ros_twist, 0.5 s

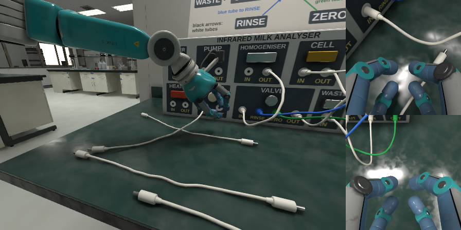R 448 -368 230, 57 0 -82, -57 -71 -40, 22, tips 0 -18 123, 18 0 123, 0 18 123, -18 0 123. L 566 31 79, 37 -61 -70, -35 -79 50, 22, tips 0 17 124, 18 0 123, 0 -18 123, -18 0 123. Base. Head 19 19. Camera 166 30 192, 89 31 -33, 33 -95 0

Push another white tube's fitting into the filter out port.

right_twist: {linear: {x: 0.000, y: 0.000, z: 0.000}, angular: {x: 0.00, y: 0.00, z: 0.00}}
right_gripper: {position: 0.023}
right_thumb: {thumb_x: 0.000, thumb_y: 0.000, thumb_z: 0.000}
right_index: {index_x: 0.000, index_y: 0.000, index_z: 0.000}
right_middle: {middle_x: 0.000, middle_y: 0.000, middle_z: 0.000}
right_ring: {ring_x: 0.000, ring_y: 0.000, ring_z: 0.000}
left_twist: {linear: {x: -0.023, y: -0.012, z: -0.010}, angular: {x: 0.01, y: 0.03, z: -0.60}}
left_gripper: {position: 0.022}
left_thumb: {thumb_x: 0.000, thumb_y: 0.000, thumb_z: 0.000}
left_index: {index_x: 0.000, index_y: 0.000, index_z: 0.000}
left_middle: {middle_x: 0.000, middle_y: 0.000, middle_z: 0.000}
left_ring: {ring_x: 0.000, ring_y: 0.000, ring_z: 0.000}
cmd_vel: {linear: {x: 0.000, y: 0.000}, angular: {z: 0.000}}
head: {pan: 0.00, tilt: 0.00}
